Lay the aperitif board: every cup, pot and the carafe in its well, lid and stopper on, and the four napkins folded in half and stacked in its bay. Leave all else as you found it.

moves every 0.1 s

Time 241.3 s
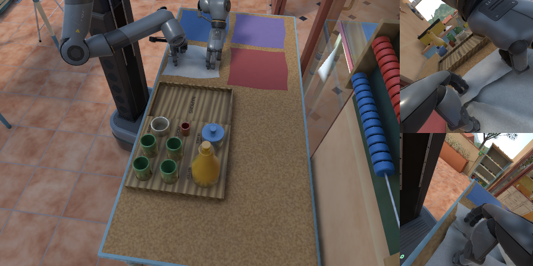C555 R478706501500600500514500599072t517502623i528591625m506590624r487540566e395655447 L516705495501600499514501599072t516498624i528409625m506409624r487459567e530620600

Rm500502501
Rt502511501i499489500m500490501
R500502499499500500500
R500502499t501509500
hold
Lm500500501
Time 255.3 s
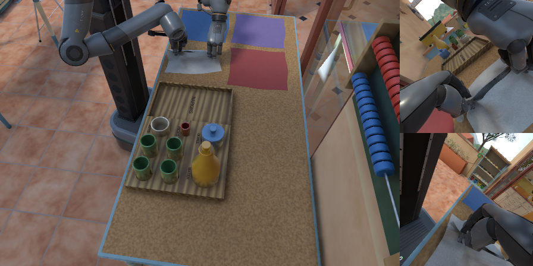C555 R478697501500600501514499599000t522537624i524554623m506550620r487540566e395654445 L516697495501600500514500599000t522462624i524445623m506450620r487459567e531615601

R500492500 L500491500
R500495500
R500498500
Re499502503 L500500500
hold
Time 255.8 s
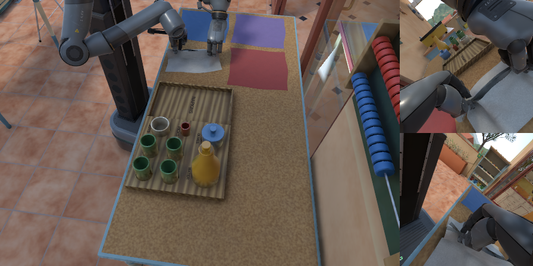C555 R478696500500600501514499599000t522537624i524554623m506550620r487540566e395654445 L516695495501600500514500599000t522462624i524445623m506450620r487459567e532614601

hold
hold
R500498499 L501498500
R501496499 L503495499
R503493499 L505491498
R505490498 L506488498500499500500
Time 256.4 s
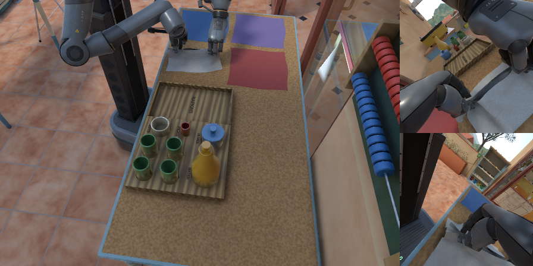C555 R478694500500600501514499599000t522537624i524554623m506550620r487540566e396654445 L517693494501600500514500599000t522462624i524445623m506450620r487459567e532612601

R507486496 L508484497
R508481495499500500500 L510480495e506481496
R510478491 L512477491e507478493
R511476486499500501500 L513476486499500501500e507479490
R511476481498500501500 L513476480498500501500
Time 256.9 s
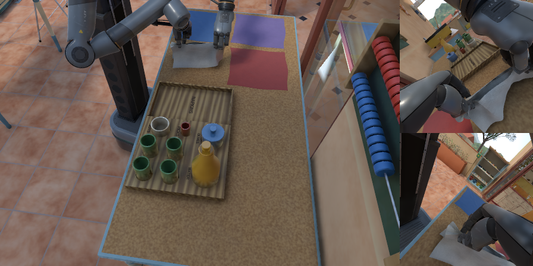C555 R483683496500600500514500599000t522537624i524554623m506550620r487540566e403654442 L522682490500600499513501599000t522462624i524445623m506450620r487459567e535603599

R510477477 L513477476498500500500
R508481472498500501500 L510480472498500500500
R505486468497500501500e503493491 L506485469498500500500
R500492466497500501500e496492493 L502491467497500500500
R497496465497500500500e491491492 L498495465497500500500
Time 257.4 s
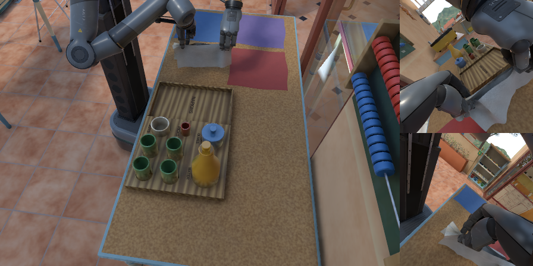C555 R487674480499600495514505599000t522537624i524554623m506551620r487540566e406651436 L526672475499600495514505599000t522462624i524445623m506450620r487459567e538599587

R495499465497500500500e490491492 L496498464497500500500
R495500464497500501500e490491493 L496499464497499500500
R495500464497501501500e491491493 L496499465496499500500
R495500465496501501500e491491493 L496499465496500500500
R495500465496500501500e493492493 L496500465497500500500
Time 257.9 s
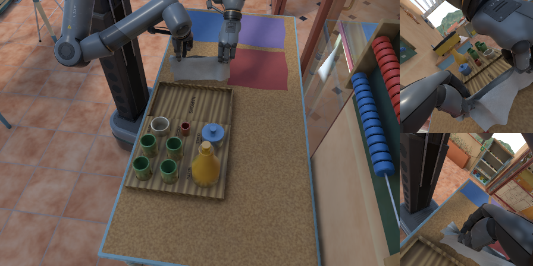C555 R484674460498599490514511598000t522537624i524554623m506551620r487540566e400646432 L524672455498599490513510599000t522462624i524445623m506450620r487459567e537604570

R494500465497500501500e493490492 L496499465497500500500
R493501464497500501500e490481486 L495500465496500500500
R493501465497500500500e489478485 L494500465496500500500
R492501465496500500500e490484491 L493501465496500500500
R491502466496500501500 L493502466496500500500
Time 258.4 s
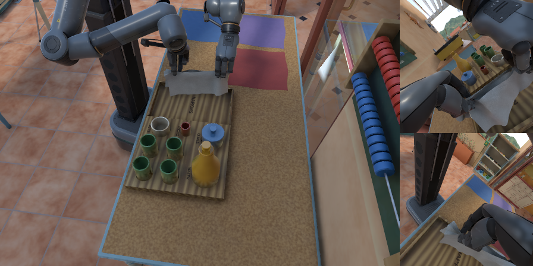C555 R481674443498599485514515598000t522537624i524553623m506551620r487540566e395638427 L520672437497599485513515598000t523462624i524445623m506450620r487459567e532607554

R492502467497500501500 L493501468496500500500
R493502469497500500500 L494501470497499500500
R493502473497500500500 L495501473497499500500
R493501476497500501500 L495501476497500500500
R494501480497500501500 L496501480497500499500
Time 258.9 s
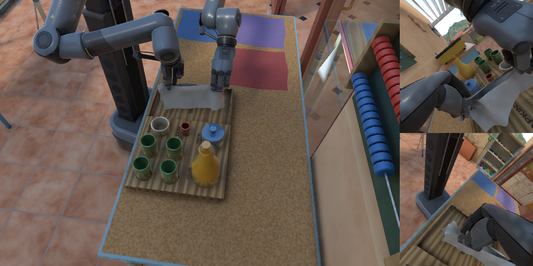C555 R476674425497598479514521597000t522537624i524553623m506551620r487540566e393634425 L516673419496598479513521597000t523462624i524445623m506450620r487459567e523610540

R495501483 L497501483
R496501486498500500500 L498500486498500500500
R497501489 L498500489
R498501493 L500500493
R499501496 L500500496
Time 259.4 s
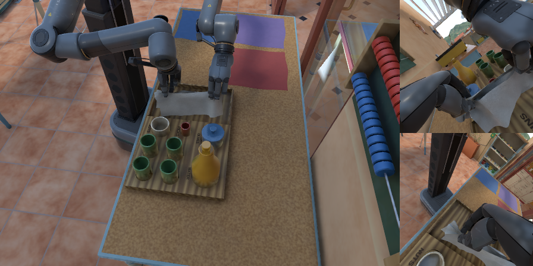C555 R474675417497597477513524596000t522537624i524553623m506551620r487540566e392633424 L514673412496597477513524596000t523462624i524445623m506450620r487459567e518611533

L501500498
hold
hold
hold
hold
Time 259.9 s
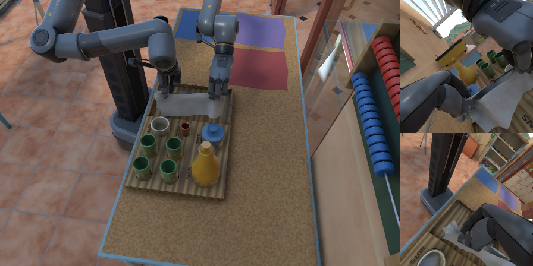C555 R474675417497597477513524596000t522537624i524553623m506551620r487540566e392632424 L514673411497597476513524596000t523462624i524445623m506450620r487459567e517611533

hold
hold
hold
R500500501499500501500 L501500501499500499500
R500500500499500503500e501493494 L501501501499500498500
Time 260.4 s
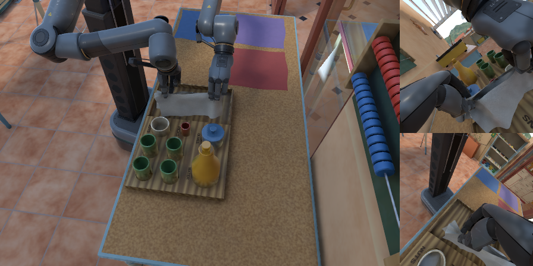C555 R474675417496597476513525596000t522537624i524553623m506551620r487540566e392632424 L514673411497597476513524596000t523462624i524445623m506450620r487459567e517611533

R500501500499500504500e503488491 L501502501498500496500
R500502500499500506500e506488490 L501503500497500495500
R500502500499500508500e509489490 L500504500497500493500
R500502499499500508500e511488489 L499504500497500492500
R500502499498500508500e511488490 L499504499496501492500
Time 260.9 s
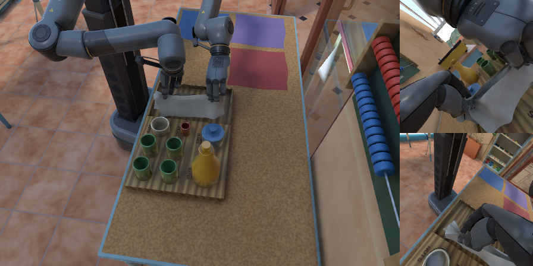C555 R474676416484595474510528596000t522537624i524553623m506551620r487540566e396626419 L514675410509595471517528595000t523462624i524446623m506450620r487459567e517615534

R499502500498500508500e511489491 L500504500496501493500
R499501500499500507500e510489492 L500503500497500494500
R500501500499500505500 L500503500498500495500
R500501500499500503500e505491495 L500502500498500497500
R499501500500500502500e503490495 L501501500499500498500
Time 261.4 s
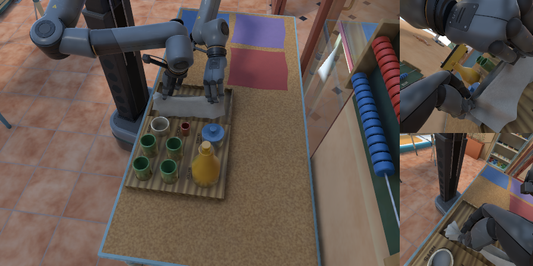C555 R474676415475593472506531595000t522537624i524553623m506550620r487540566e401621415 L514676410516593466520530593000t523462624i524446623m506450620r487459567e516621536

hold
hold
hold
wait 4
L500501499499500500500
L500502497
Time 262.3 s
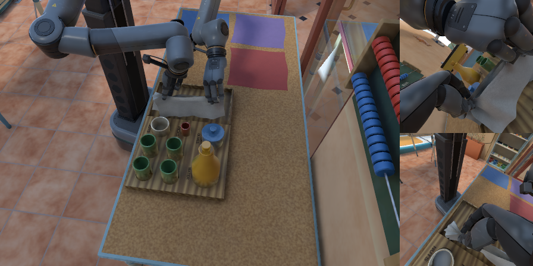C555 R474676415474593472506530595000t522537624i524553623m506550620r487540566e401619414 L514676410517592466520531593000t523462624i524446623m506450620r487459567e515622536

R500501501 L500503494498501500500e496498494
R500502500499500501500 L499504491497501501500e493498492
R500508500497500501500 L499507491496501501500e491502493
R500513502496499500500 L500510494496501500500e491506495
R500515506496499500500 L501511503e498508503
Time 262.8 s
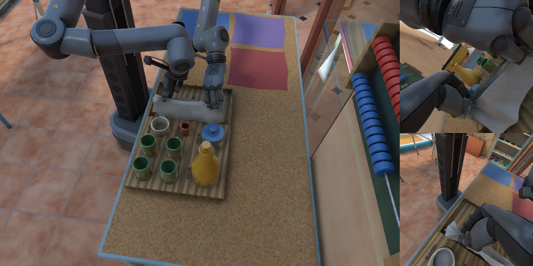C555 R474679415474591469506534594000t522537624i524553623m506550620r487540566e402620414 L514679405516591461521536591000t523462624i524446623m506450620r487459567e511622533

R501514510496499500500 L502510512499500501500e505510512
R502510514497499500500 L503507517498500501500e509512518
R502506516498499499500 L503504519498500501500e510512521
R502504516498499499500 L503503520499501501500e511510522
R501504515498500499500 L503502520499501501500e510509522
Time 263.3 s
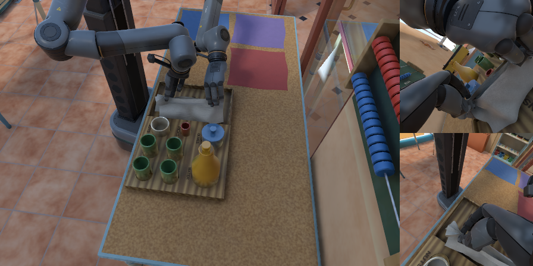C555 R475684421475590464504539592000t522537624i524553623m506550620r487540566e402623415 L515683414515590458521539590000t523462624i524446623m506450620r487459567e516628542

R502505516498500499500 L503503519498500502500e508509522
R502506517498500499500 L502504519e507509521
R502506517498500499500 L503506519499501502500e506508520
R501507516498499498500 L503507519499501502500e504508519
R501508516 L503508518498500502500e503508518
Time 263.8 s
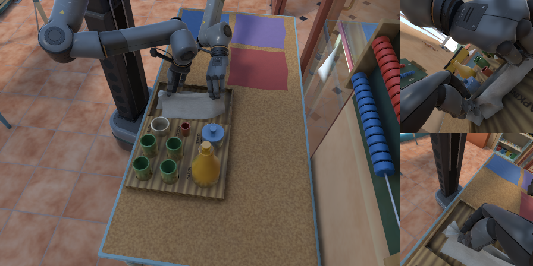C555 R476687430477589460505542591000t522537624i524553623m506550620r487540566e403626417 L517685424511589456521542589000t523462624i524446623m506450620r487459567e519633553

R501508515499500498500 L502509517498500503500e502508517
R501509515498500497500 L502510516499501503500e501507516
R501510515497500497500 L503510515499501503500e501506515
R501510513498500497500 L502510514499500504500e501505513
R501509511498499497500 L502509512499500504500
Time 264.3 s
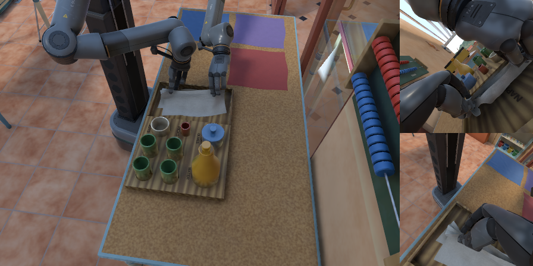C555 R477692438481588457506545589000t522537624i524553623m506550620r487540566e403630419 L518691432506588453519545587000t523462624i524446623m506450620r487459567e520637562

R501508509499499497500 L501508509499500503500
R500506507499500498500 L501506507499500502500
R500504505 L501504505
R500502503500500499500 L501503503500500501500
R500501501 L500501502
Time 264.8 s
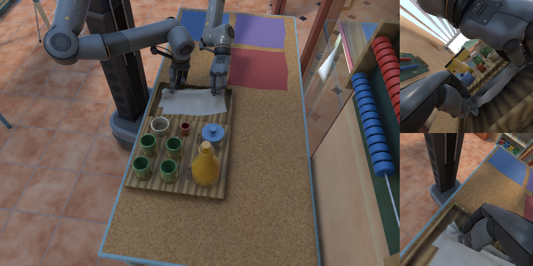C555 R477695441484588455507547588000t522537624i524553623m506550620r487540566e402631420 L518693435503588452517547587000t523462624i524446623m506450620r487459567e519639565

hold
L500500500
hold
hold
R500498500 L500498500
R500496500501500500500 L500496500501500499500
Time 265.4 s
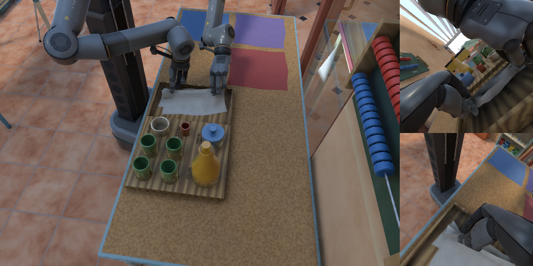C555 R477695441484588455508547588000t522537624i524553623m506550620r487540566e402631420 L518693436503588452517547587000t523462624i524446623m506450620r487459567e519639565

R500493500503500501500 L500493500503500498500
R499491500504501501500 L500491501505500498500
R500488499506501501500 L500488501506499498500
R500485500507501501500 L499485501506499497500
R500483500507501502500 L499483500507499496500
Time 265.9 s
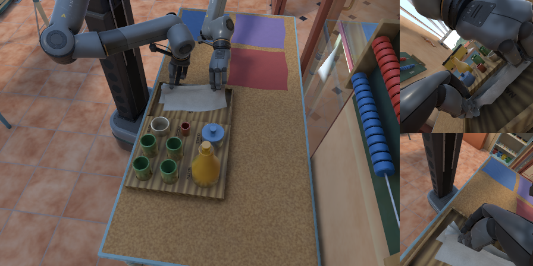C555 R477689441482592464508537592000t522537624i524553623m506550620r487540566e401629419 L518687436508592461518537591000t523462624i524446623m506450620r487459567e524632564

R499483500508501502500 L500482501508499496500
R499483500509501502500 L500482502508499497500
R499484502508501502500 L499484504508499497500
R499486505508502501500 L499487507507499496500
R499488509509502501500 L499490510507499497500
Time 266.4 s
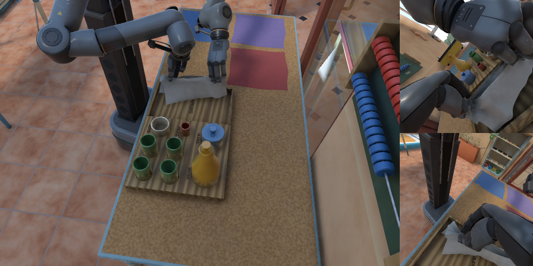C555 R477680443479596480509523597000t522537624i524553623m506550620r487540566e401627418 L517679439515595474518523596000t523462624i524446623m506451620r487459567e530618560

R499489510509502501500 L499492511507498497500
R499489510508502502500 L499493511506498497500
R498490510508502502500 L499494511506499497500
R499493510509502501500 L500496512507499498500
R500501510509502500500 L501503513506499498500
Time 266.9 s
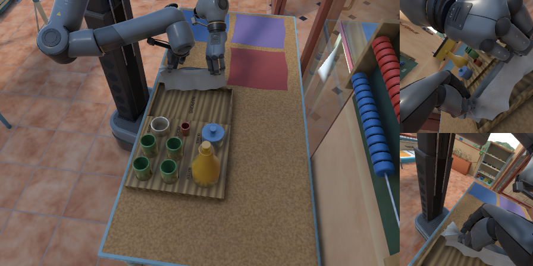C555 R476675449477597494512508599000t522537624i524553623m506550620r487540566e400629419 L517676445520597485516512598000t523462624i524446623m506451620r487459567e533610561

R500509509508502499500 L501511512505499499500
R499515502506501499500 L500516504504499499500
R498519493505501499500 L500517494503500500500
R497518485504501499500 L499515486502500501500e493503481
R497515481502501498500 L498511481502500502500e492501479
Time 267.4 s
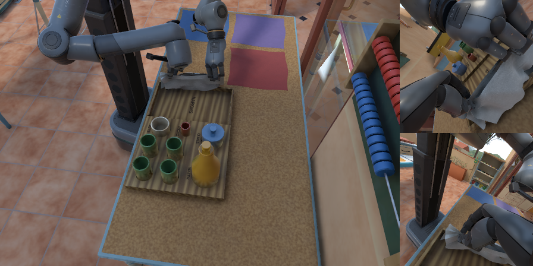C555 R476683448479598506514497599000t522537624i524553623m506551620r487540566e399632421 L517684445520598492515505599000t523462624i524446623m506451620r487459567e532612557

R496513479501501497500 L498509480501500502500e491501478
R496512479501500497500 L498508481501500502500
R496511479501500497500 L498508481500499503500
R496512480501500497500 L498509480500499503500
R496512482500500497500 L499509482500500503500
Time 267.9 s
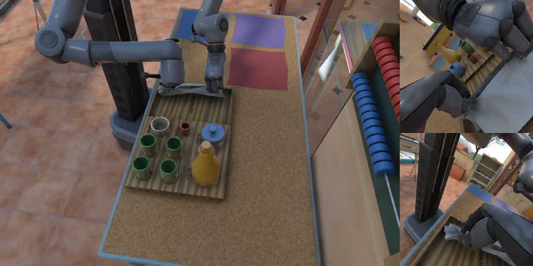C555 R475689437485598510515493599000t522537624i524553623m506551620r487540566e396632422 L515689435515599494514503599000t523462624i524446623m506451620r487459567e526613545

R497511484500500497500 L499508485500500503500
R497509487500500497500 L500508488500500502500
R497508489499500498500 L500506491500500502500
R498507491499500498500 L500505493500500502500
R499505493 L500504494
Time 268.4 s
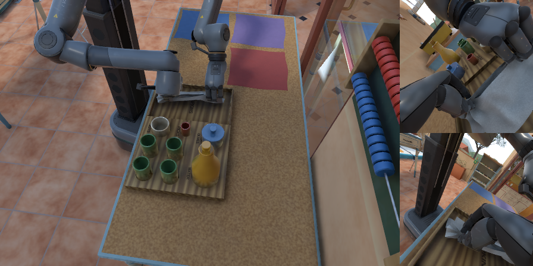C555 R473694430490599509515492599000t522537624i524553623m506551620r487540566e395632423 L514693428510599495514503599000t523462624i524446623m506451620r487459567e521614538

R499503495500500499500 L500503496
R499502497 L500502498500500501500
hold
hold
R500500501
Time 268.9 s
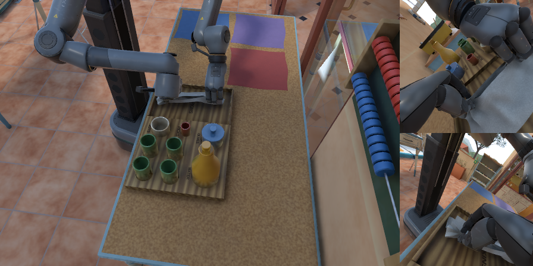C555 R473695429491599510514492599000t522537624i524553623m506551620r487540566e395632423 L514694427509599495514504599000t523462624i524446623m506451620r487459567e519614537

L501500500
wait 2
R500501499 L501500500
R500502498500500499500 L501501499
R500504497 L501503497
R500506496500501499500 L502505496500500501500
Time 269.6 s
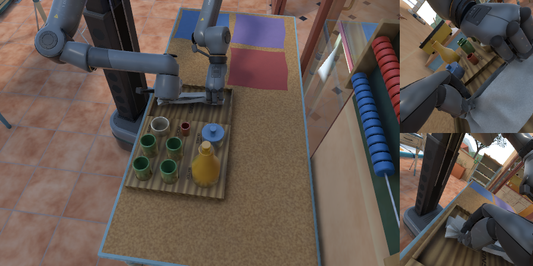C555 R473696428492599510514492599000t522537624i524553623m506551620r487540566e396633423 L515695426509599495514504599000t523462624i524446623m506451620r487459567e518615536

R501508494500501498500 L503506495500500502500
R501510493500500497500 L503507494500500502500
R501509494 L502508494500500502500
R500508495499500498500 L502508496500500502500
R500507496499500498500 L502507498500500502500
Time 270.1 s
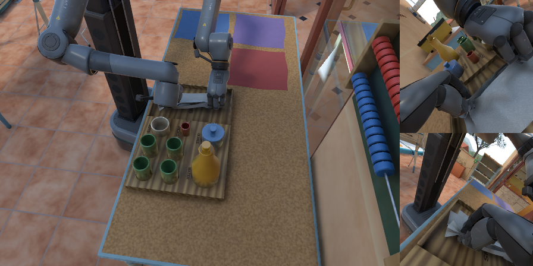C555 R474700425495599510514491599000t522537624i524553623m506551620r487540566e396634424 L516698424506600495514504599000t523462624i524446623m506451620r487459567e514617532

R500506497500500498500 L501505498500500502500e493509497
R500504498 L501503499
L501502500
Rt502512496 L501501499500500500500
Rt502515495
